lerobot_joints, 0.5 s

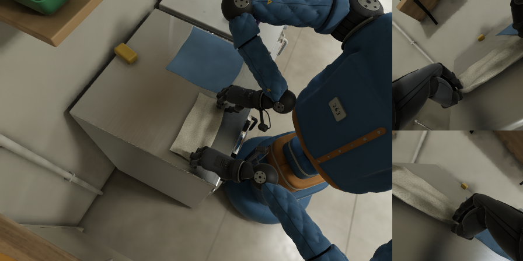R joints 98 28 -125 135 48 -116 160, 399 -227 878, 18 -20 -96, 64 -71 27, 9, tips 17 35 123, 25 61 125, 6 60 124, -14 60 121. L joints 76 22 -95 100 -163 42 -114, 544 -67 878, 28 -25 -93, -69 62 -37, 2, tips 17 -41 121, 25 -60 124, 6 -59 124, -13 -57 121. Torso joints 337. Camera 694 107 1618, -21 -34 -92, -94 32 9
{"right_j1.pos": 97.9, "right_j2.pos": 27.7, "right_j3.pos": -125.3, "right_j4.pos": 135.2, "right_j5.pos": 47.9, "right_j6.pos": -115.6, "right_j7.pos": 160.3, "right_grip.pos": 10, "right_thumb_x.pos": 17.0, "right_thumb_y.pos": 34.6, "right_thumb_z.pos": 123.2, "right_index_x.pos": 24.7, "right_index_y.pos": 60.6, "right_index_z.pos": 124.8, "right_middle_x.pos": 5.6, "right_middle_y.pos": 60.4, "right_middle_z.pos": 124.2, "right_ring_x.pos": -13.8, "right_ring_y.pos": 60.4, "right_ring_z.pos": 120.9, "left_j1.pos": 76.3, "left_j2.pos": 22.0, "left_j3.pos": -94.7, "left_j4.pos": 100.1, "left_j5.pos": -162.6, "left_j6.pos": 42.2, "left_j7.pos": -114.3, "left_grip.pos": 2, "left_thumb_x.pos": 17.2, "left_thumb_y.pos": -40.8, "left_thumb_z.pos": 121.4, "left_index_x.pos": 24.6, "left_index_y.pos": -59.6, "left_index_z.pos": 124.4, "left_middle_x.pos": 5.6, "left_middle_y.pos": -59.4, "left_middle_z.pos": 124.4, "left_ring_x.pos": -13.4, "left_ring_y.pos": -56.6, "left_ring_z.pos": 120.8, "t1.pos": 337.2}

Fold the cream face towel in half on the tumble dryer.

{"right_j1.pos": 98.5, "right_j2.pos": 26.6, "right_j3.pos": -125.3, "right_j4.pos": 135.7, "right_j5.pos": 49.5, "right_j6.pos": -115.8, "right_j7.pos": 161.7, "right_grip.pos": 31, "right_thumb_x.pos": 16.9, "right_thumb_y.pos": 23.9, "right_thumb_z.pos": 123.7, "right_index_x.pos": 25.6, "right_index_y.pos": 69.1, "right_index_z.pos": 124.8, "right_middle_x.pos": 5.6, "right_middle_y.pos": 69.3, "right_middle_z.pos": 124.3, "right_ring_x.pos": -14.7, "right_ring_y.pos": 69.6, "right_ring_z.pos": 120.9, "left_j1.pos": 76.4, "left_j2.pos": 22.9, "left_j3.pos": -94.6, "left_j4.pos": 101.8, "left_j5.pos": -162.6, "left_j6.pos": 42.9, "left_j7.pos": -114.1, "left_grip.pos": 29, "left_thumb_x.pos": 16.8, "left_thumb_y.pos": -24.6, "left_thumb_z.pos": 123.5, "left_index_x.pos": 25.6, "left_index_y.pos": -68.5, "left_index_z.pos": 124.4, "left_middle_x.pos": 5.6, "left_middle_y.pos": -68.6, "left_middle_z.pos": 124.4, "left_ring_x.pos": -14.6, "left_ring_y.pos": -68.7, "left_ring_z.pos": 120.8, "t1.pos": 337.5}
